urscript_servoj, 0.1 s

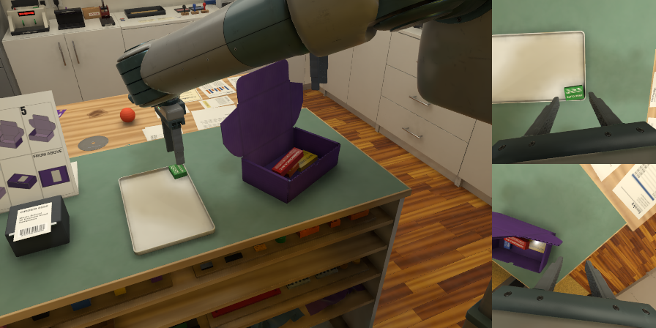R joints 68 30 -75 83 -106 95 -155, 674 -192 200, -10 -3 -99, 44 -90 -2, 56. L joints 63 29 -79 57 -109 75 -67, 747 296 74, -1 0 -100, 100 -8 -1, 73. Torso joints 933. Base. Camera -184 626 662, 71 -44 -55, -54 -84 -3
servoj([1.1940, 0.5173, -1.3131, 1.4412, -1.8584, 1.6643, -2.7136]) # right
rq_move(144) # right
servoj([1.1071, 0.5047, -1.3772, 0.9881, -1.9008, 1.3064, -1.1643]) # left
rq_move(109) # left
set_torso([0.933])
set_base([0.000, 0.000, 0.0000])

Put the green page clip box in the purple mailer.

servoj([1.1940, 0.5168, -1.3130, 1.4389, -1.8581, 1.6640, -2.7152]) # right
servoj([1.1058, 0.5060, -1.3779, 0.9876, -1.9035, 1.3036, -1.1605]) # left
set_base([0.000, 0.000, -0.0001])
